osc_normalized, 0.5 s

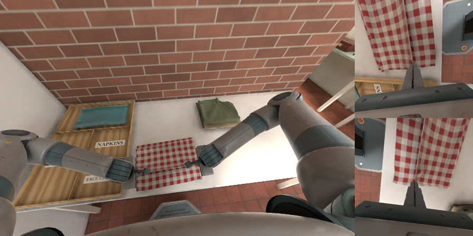R 370 -154 856, 23 1 -97, 97 5 23, 1. L 353 181 853, 22 1 -98, -97 -5 -22, 2. Base. Head -7 51. Camera 131 -8 1575, 63 -7 -78, -11 -99 0

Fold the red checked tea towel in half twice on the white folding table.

[-0.097, -0.024, -0.092, 0.000, 0.000, 0.000, 1.00, -0.097, -0.020, -0.087, 0.000, 0.000, 0.000, 0.93, 0.000, 0.000, 0.000, 0.000, 0.000]
